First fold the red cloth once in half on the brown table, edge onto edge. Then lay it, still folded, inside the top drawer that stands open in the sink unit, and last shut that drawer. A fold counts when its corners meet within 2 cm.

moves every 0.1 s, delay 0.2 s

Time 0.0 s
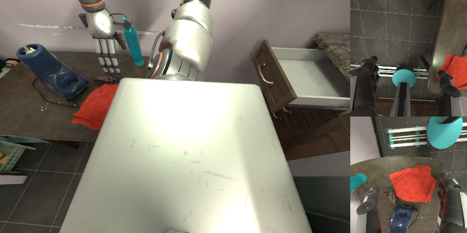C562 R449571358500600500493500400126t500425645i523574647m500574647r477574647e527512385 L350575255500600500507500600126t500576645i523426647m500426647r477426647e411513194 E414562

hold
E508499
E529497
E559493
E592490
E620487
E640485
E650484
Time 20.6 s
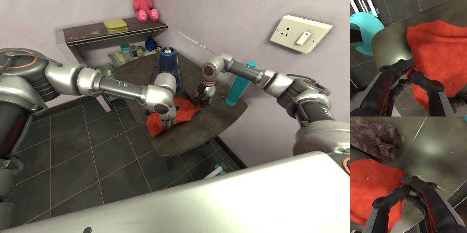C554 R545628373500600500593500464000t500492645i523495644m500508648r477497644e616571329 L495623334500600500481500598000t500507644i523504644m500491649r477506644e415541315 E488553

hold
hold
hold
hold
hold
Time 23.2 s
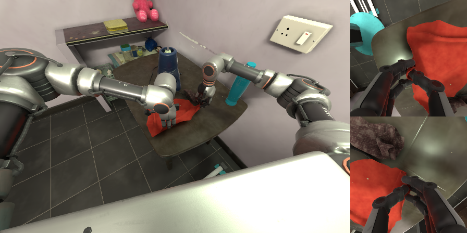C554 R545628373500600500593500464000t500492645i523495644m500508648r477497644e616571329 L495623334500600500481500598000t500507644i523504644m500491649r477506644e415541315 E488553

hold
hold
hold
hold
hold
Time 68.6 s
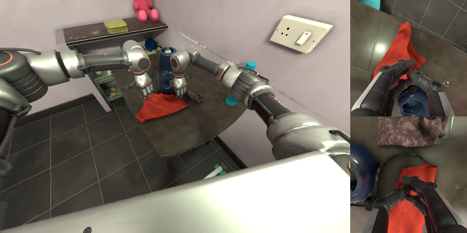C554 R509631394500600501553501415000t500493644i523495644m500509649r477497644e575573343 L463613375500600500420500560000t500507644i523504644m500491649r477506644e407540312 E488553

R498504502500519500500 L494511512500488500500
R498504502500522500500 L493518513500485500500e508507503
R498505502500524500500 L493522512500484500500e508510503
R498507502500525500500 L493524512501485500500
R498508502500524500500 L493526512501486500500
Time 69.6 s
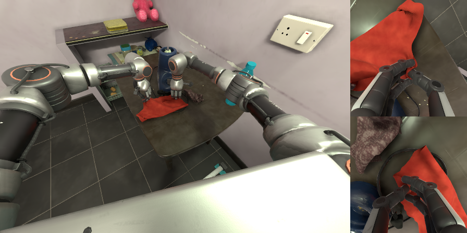C554 R507637397500600500478500403000t500493644i523495644m500509649r477497644e570576342 L456633387501600499401501516000t500506644i523504644m500491649r477506644e415554315 E488553

R499508501500510500500 L497516505500495501500e509508500
R500507501500506500500 L498512503500497501500e508504501
R500505500500503501500 L499508501
R500503500 L498504498
R500501500501501500500 L496503495500501500500
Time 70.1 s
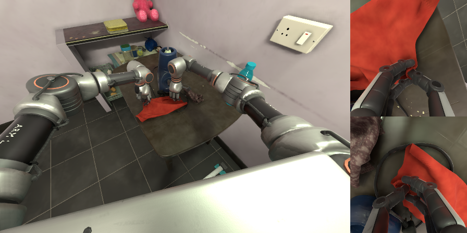C554 R506642397500600500458500409000t500493644i523495644m500509649r477497644e568578342 L455642390500600500400500505000t500506644i523504644m500491649r477506644e419559316 E488553

L495503492500503500500
L494503489500504500500
L492503487500504500500
L492503487499504500500
L493503487499504500500
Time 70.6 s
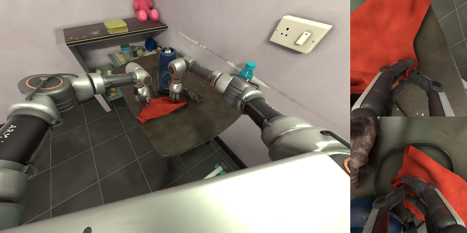C554 R506642397499600501457501410000t500493644i523495644m500509649r477497644e568579342 L453642386500600501400500509000t500506644i523504644m500491649r477506644e412557314 E488553

L493503488499504500500
L494503490499504500500
L495503493
L498503495
hold
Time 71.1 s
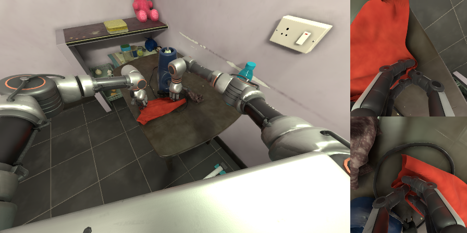C554 R506642397499600501457501410000t500493644i523495644m500509649r477497644e568579342 L450642381501600501401501515000t500506644i523504644m500491649r477506644e406556312 E488553

L499503499
hold
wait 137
L501503500500501500500
L503503500500502500500
L507503500500503501500
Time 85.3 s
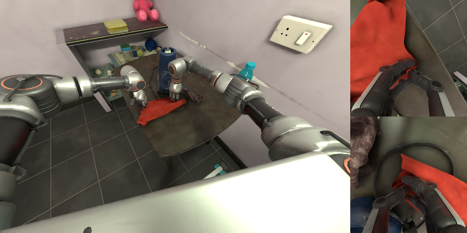C554 R506642397499600501457501410000t500493644i523495644m500509649r477497644e568579342 L449642380501600500401501516000t500506644i523504644m500491649r477506644e405556312 E488553

L510503500500503501500
L512503500499503500500
L512503500499503500500
L509503500500503500500
R500500501500499500500 L506503500
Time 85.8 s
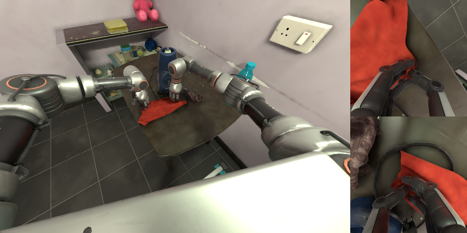C554 R506642397499600501457501410000t500493644i523495644m500509649r477497644e568579342 L453642380500600500402500520000t500506644i523504644m500491649r477506644e407556313 E488553

R501497500500493500500 L503503500500501500500
R502492498500486500500
R503486497500479500500
R504482497499473500500 L501503500
R504480496499470499500
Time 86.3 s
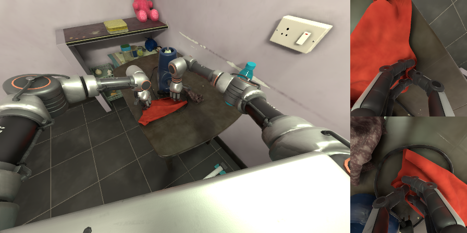C554 R507639397499600501471501404000t500493644i523495644m500509649r477497644e571577342 L456642380500600501403500523000t500506644i523504644m500491649r477506644e409557313 E488553

R505479496500469499500
R504480496500470500500
R504482496500472500500
R503485497500477500500
R503489498499483500500
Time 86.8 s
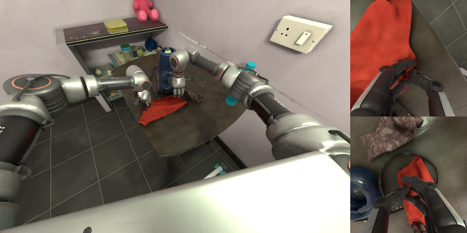C554 R509629395500600501521501402000t500493644i523495644m500509649r477497644e575572344 L456642380500600501403500523000t500506644i523504644m500491649r477506644e409557313 E488553

R502494499499490500500
hold
hold
hold
hold
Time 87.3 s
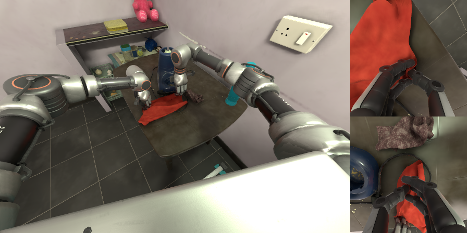C554 R510624393499600500547501412000t500493644i523495644m500509649r477497644e577570344 L456642380500600501403500523000t500506644i523504644m500491649r477506644e409557313 E488553

hold
R500501501
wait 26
R502498499500499500500 L502494497500505500500e499493501
R506495498 L504485494500510500500e495486499
R509492496500498500500 L505476491500514500500
R510490493500497500500 L506471488500517500500
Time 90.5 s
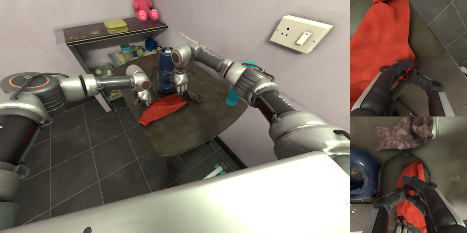C554 R511624393500600500547500412000t500493644i523495644m500509649r477497644e579569343 L457639379500600501405500530000t500506644i523504644m500490649r477506644e408554312 E488553

R512490491500496500500 L508469484500519500500
R514490489500495500500 L509471481499521500500
R517491487500494500500 L511473478499522500500
R519492484499493500500 L514475475499522500500e492481495
R520493482499493499500 L515478472499522500500e494483496
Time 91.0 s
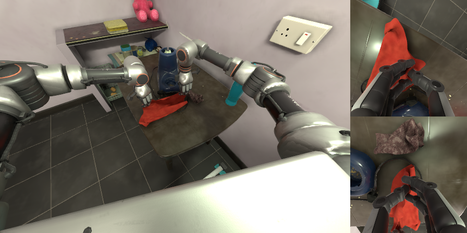C554 R518618388499600501554501416000t500493644i523495644m500509649r477497644e588568342 L461624370501600501422500562000t500506644i523504644m500490649r477506644e402545310 E488553

R520495481500493499500 L516481471499522501500e494485495
R520498480499492500500 L516486470500522501500e495489496
R520501479499491500500 L517491469499521500500e498492498
R520505478499490500500 L518497469499519500500e499496499
R520509477499490500500 L518503468499518500500e500500500
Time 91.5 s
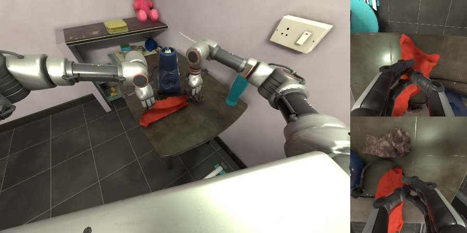C554 R529616377500600501566501425000t500493644i523495644m500509649r477497644e602568338 L470615354500600501453499589000t500506644i523504644m500490649r477506644e399537308 E488553

R520513476499490500500 L518509468499516500500e504501502
R519515475500490500500 L518512469499515500500
R517517476500490500500 L517513471499513500500
R515517478499491500500 L515514473500511500500
R513515482499493500500 L512513478500509499500
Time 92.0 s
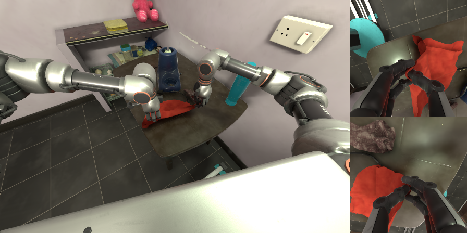C554 R539622365499600501578501438000t500493644i523495644m500509649r477497644e613570331 L479618338500600500480500598000t500506644i523504644m500490649r477506644e400537309 E488553

R510512486500494500500 L509511483499507499500
R505506493 L505506491
R501502498
R500500500499500500500
R500500500
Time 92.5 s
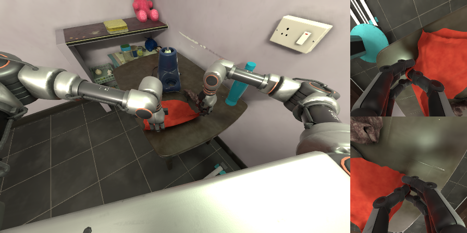C554 R544628358499600501584501446000t500493644i523495644m500509649r477497644e621572326 L484623329501600500492500600000t500506644i523504644m500490649r477506644e403541311 E488553

L500500500
hold
hold
hold
hold
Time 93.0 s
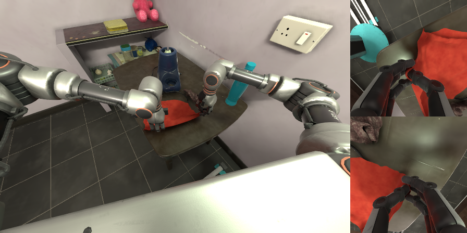C554 R544628358499600500584501446000t500493644i523495644m500509649r477497644e621572326 L484623329501600500492500600000t500506644i523504644m500490649r477506644e403541310 E488553

hold
hold
hold
hold
hold
